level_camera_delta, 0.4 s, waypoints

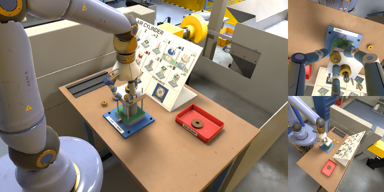R -47 483 586, 0 100 0, -43 0 90, 40, tips 0 -29 146, 24 14 146, -25 14 146. Base. Camera 646, 2 64 77, 100 -3 0

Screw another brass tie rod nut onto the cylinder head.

R500457500500500500501t500500501i501500501m500500501 B500500500
